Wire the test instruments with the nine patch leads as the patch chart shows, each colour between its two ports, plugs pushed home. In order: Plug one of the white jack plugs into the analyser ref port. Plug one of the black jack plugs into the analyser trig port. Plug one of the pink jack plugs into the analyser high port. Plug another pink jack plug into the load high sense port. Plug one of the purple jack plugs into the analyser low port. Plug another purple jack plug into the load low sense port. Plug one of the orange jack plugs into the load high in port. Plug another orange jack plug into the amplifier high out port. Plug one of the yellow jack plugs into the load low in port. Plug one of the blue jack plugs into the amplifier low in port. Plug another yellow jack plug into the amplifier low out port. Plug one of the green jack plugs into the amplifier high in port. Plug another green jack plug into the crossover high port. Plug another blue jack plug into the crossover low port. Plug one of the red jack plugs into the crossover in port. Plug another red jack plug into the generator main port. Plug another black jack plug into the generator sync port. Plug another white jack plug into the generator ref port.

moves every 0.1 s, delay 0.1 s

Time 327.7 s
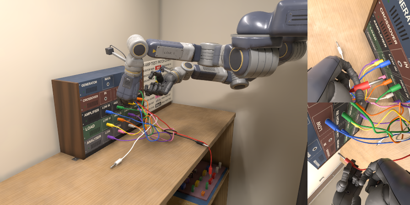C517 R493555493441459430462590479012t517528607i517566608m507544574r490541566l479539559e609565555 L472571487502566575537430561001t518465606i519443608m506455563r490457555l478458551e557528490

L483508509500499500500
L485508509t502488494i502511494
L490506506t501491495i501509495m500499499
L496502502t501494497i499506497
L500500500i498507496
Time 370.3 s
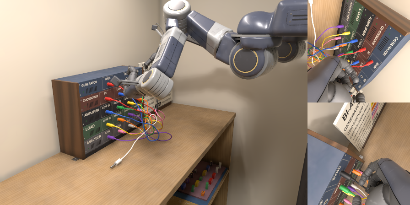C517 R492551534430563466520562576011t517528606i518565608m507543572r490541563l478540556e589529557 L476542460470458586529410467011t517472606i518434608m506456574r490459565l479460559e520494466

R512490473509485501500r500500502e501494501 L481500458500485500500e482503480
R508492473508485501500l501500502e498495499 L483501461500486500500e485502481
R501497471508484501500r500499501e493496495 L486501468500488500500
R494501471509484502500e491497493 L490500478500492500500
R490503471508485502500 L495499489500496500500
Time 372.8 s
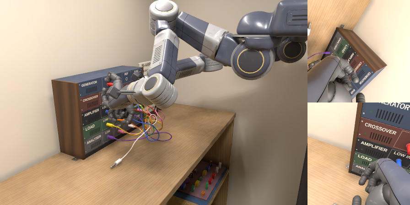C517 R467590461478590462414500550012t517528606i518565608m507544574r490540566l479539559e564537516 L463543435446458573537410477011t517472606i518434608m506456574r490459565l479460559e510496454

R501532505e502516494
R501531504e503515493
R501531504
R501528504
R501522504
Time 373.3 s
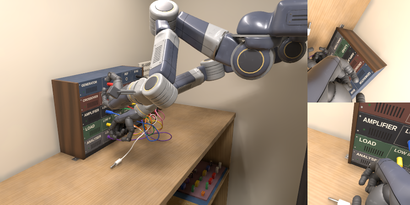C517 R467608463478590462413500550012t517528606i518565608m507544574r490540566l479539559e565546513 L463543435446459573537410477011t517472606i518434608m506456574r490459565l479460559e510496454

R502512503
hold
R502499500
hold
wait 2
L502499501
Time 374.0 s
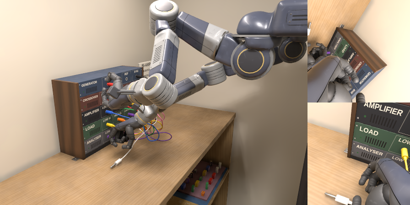C517 R467615464478590462413500550012t517528606i518565608m507544574r490540566l479539559e566549511 L463543435446459573537410477011t517472606i518434608m506456574r490459565l479460559e510496454

R502498501
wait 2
L502499500
hold
R502505496
R501514489500499500500
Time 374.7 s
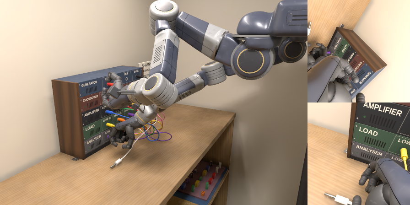C517 R467614464478590462413500550012t517528606i518565608m507544574r490540566l479539559e566549512 L463543435446459573537410477011t517472606i518434608m506456574r490459565l479460559e510496454

R501520485501498500500
R501522486501498500500
R501521491
R501516496
R502510500
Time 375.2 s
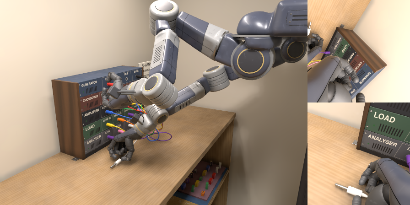C517 R466625458479590462412500548012t517528606i518565608m507544574r490540566l479539559e567554500 L463543435446459573537410477011t517472606i518434608m506456574r490459565l479460559e510496454

hold
hold
R502502501 L501499500
Rt500504500i500495500
hold
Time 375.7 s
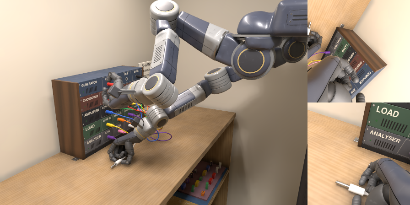C517 R466628458479590462412500548011t518528606i518565607m507544574r490540566l479539559e567555497 L463543435446458573537410477011t517472606i518434608m506456574r490459565l479460559e510496454

Rt500504501
Rt499503501i500496501
R503501500i500496501
Rt499502500i500495500
Rt500501499i501497499
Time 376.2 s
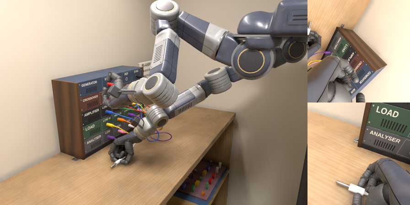C517 R466627458479590462412500548004t518533607i518559608m507544574r490540566l479539559e567555497 L463543435446458573537410477011t517472606i518434608m506456574r490459565l479460559e510496454

Rt501509496i502491495m500500498r500500498l500500498
Rt501516492i503485491m500500497r500500497
Rt501518491i503484490m500500497l501500497
Rm500500497r500500497
Rm500500497r500500497l501501498
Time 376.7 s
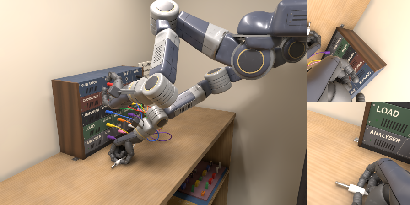C517 R466628457479590462412500548001t518534605i519557607m507544571r490540563l479540557e567555497 L463543435446458573537410477011t517472606i518434608m506456574r490459565l479460559e510496454

Rm500500497l500500498
Rt502517491i503484491m500500497r500500497l500500498
hold
R502495501i503484490m500500497r500501497l500501498
R503484501499501500500
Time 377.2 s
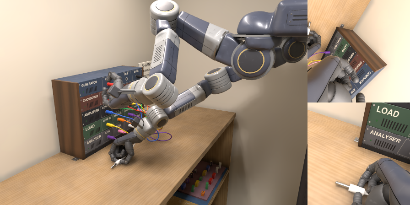C517 R466628457479590462412500548001t518534606i519557607m507544567r490540559l479540554e567555497 L463543435446458573537410477011t517472606i518434608m506456574r490459565l479460559e510496454

R503468501498502500500t502515492i503485491m500500497r500501498l500501498e494485525
R505456502498503499500t501511494i502489494r500501498l500501498e494478528
R506449502497504499500m500501498e495478526
R506447501496505499500t501513493i502487493r500501499e496477521
R507447502496505498500t502515492i501486491r500502499
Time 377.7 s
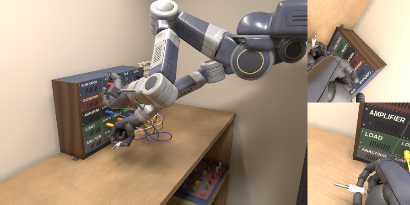C517 R467607458477589460415502553001t518534606i521557608m507544563r490542556l478542551e565547509 L463543435446458573537410477011t517472606i518434608m506456574r490459565l479460559e510496454

R508447504495506498500t503517491i502484490
R510452508493509497500t503517490
R513458513491512496500e502485518
R515462515490513496500e504485520
R516465516490513497500e505487520
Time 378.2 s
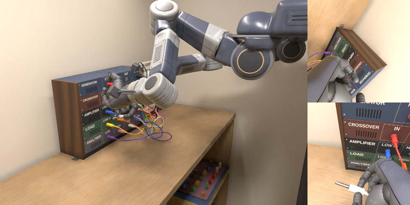C517 R472581462474584453426514566001t517534606i519557607m507545562r490543555l478542551e565536520 L463543435446458573537410477011t517472606i518434608m506456574r490459565l479460559e510496454

R517466517489514496500e505489518
R516466517489514496500e505490516
R516467517490514496500e506491515
R516469517490514496500e506491514
R515473517489514496500e506493513
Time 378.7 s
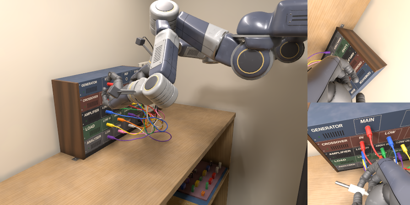C517 R480563471465576445447533578001t518534606i519557607m507545562r490543555l478542551e568530531 L463543435446459573537410477011t517472606i518434608m506456574r490459565l479460559e510496454

R513480519489514496500e507497513
R511486522490514497500e508499514
R511491522490514497500t502516491i503485491e509503514
R511493523490514496500t501511494i502489494r499500500e509504513 L503500503499502500500
R510495523490513496500t501508496i501492496e509502513 L505500507498505501500
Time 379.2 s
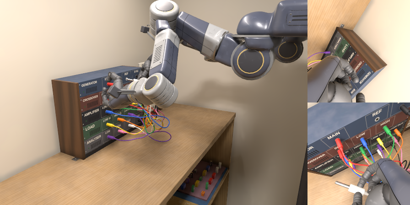C517 R486554483454567442472552581001t517534606i519557608m507545562r490543555l478542551e572529539 L463543435447459574537410477011t517472606i518434608m506456574r490459565l479460559e510496454

R510495522490513496500 L507501512496509501500
R510494522490514496500 L508502516494512500500
R510494523490514497500 L509502519493514500500e505503510
R510496523490514497500 L510502520493515500500e505500507
R508498523490514496500 L510502520492516500500e506498507
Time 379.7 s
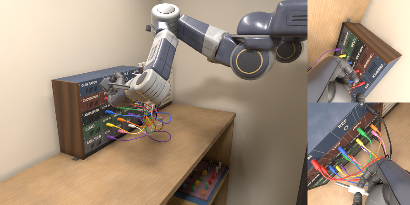C517 R490551495443559443497568573002t517534606i518557608m507545562r490543556l478542551e578531546 L467545444464467587533408478011t517472606i518434608m506456574r490459565l479460559e511498457

R504501524489514496500 L510503520492516501500e507498508
R501505525489514497500 L510503520493515501500e507500509
R499508525490513497500 L509502520493515500500e508498509
R498508525491513497500 L509502521492516500500e509492506
R496509523492512497500 L509502521492516501500e510492507
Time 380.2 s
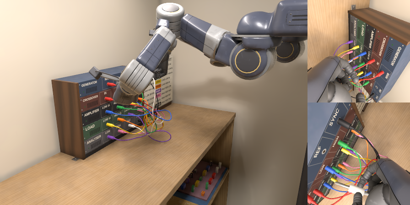C517 R490554509432552449520581556002t517534606i518557608m507545562r490543556l478542551e583535550 L473547456492480598527405483011t517472606i518434608m506456574r490459565l479460559e515497462

R492509519494508498500 L510502520493515500500e510498510
R487510515497504499500 L509502520493514500500
R485510512 L508502518494513500500
R485509510 L506502513495510500500e506498505
R490506507 L504501507497506500500e504494501
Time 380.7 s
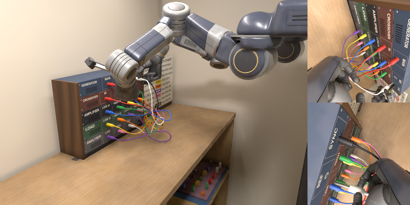C517 R483559519428551452528584547002t517534606i518557608m507545562r490543556l478542551e582537549 L478550467519493598523403489011t517472606i518434608m506456574r490459565l479460559e520496467

L503499503
R501499500
hold
hold
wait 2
R501499500
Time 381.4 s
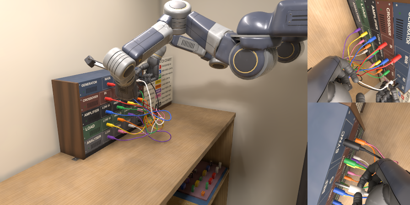C517 R480561520428551452527584547002t517534606i518557608m507545562r490543556l478542551e581537548 L479550468522495597523403489011t517472606i518434608m506456574r490459565l479460559e521494467

R499500501
R498500502
R497500503
R497500503
R497499502
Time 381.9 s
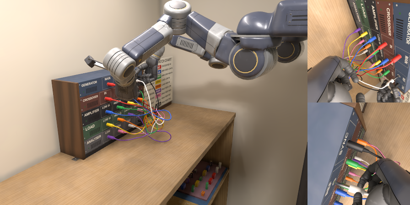C517 R479561521428551452528584547002t517534606i518557608m507545562r490543556l478542551e580537547 L479550468522495597523403489011t517472606i518434608m506456574r490459565l479460559e521494467

R498497501
R498497501500502501500
R498497500501504502500
R499498500502505503500
R499498501502506504500
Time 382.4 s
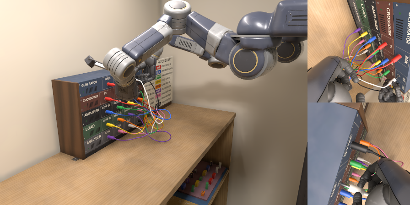C517 R477560522426550455528584547002t518534606i518557608m507545562r490543556l478542551e579536546 L479550468522495597523403489011t517472606i518434608m506456574r490459565l479460559e521494467

R498499502502506504500
R498499502502506503500i502491495
R498499502501504502500t501511495i502489494
R499499501501502501500t501513494i502487493
Rt502514493i503486492
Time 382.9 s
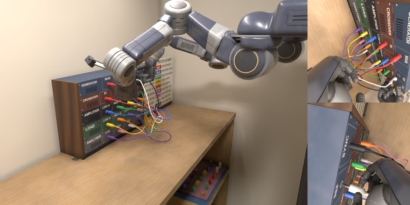C517 R475560523419547464528584547002t517534606i518557608m507545562r490543556l478542551e580537546 L479550468522494597523403489011t517472606i518434608m506456574r490459565l479460559e521494467

R499498501500500501500t502516492i502484490
Rt502517490i499481486
hold
R501499500
R500499502
